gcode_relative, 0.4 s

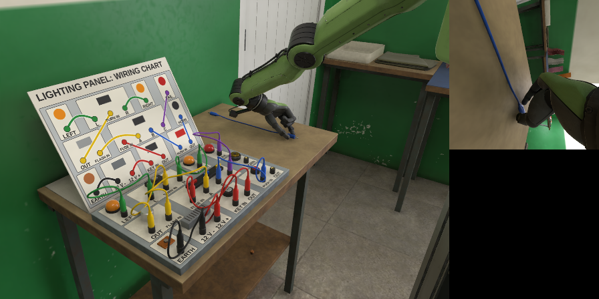R 200 -554 832, -52 49 -70, -68 -73 0, 11, tips 14 29 124, 15 65 125, 7 43 74, -10 41 66. Camera 521 481 1332, -9 -88 -47, -100 10 1

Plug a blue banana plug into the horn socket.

G91 G1 X0.4 Y-0.4 Z-0.9 A-0.5 B-0.2 C0.0 S5.8
M100 (thumb) -0.4 3.7 0.4
M100 (index) 1.0 -4.2 0.2
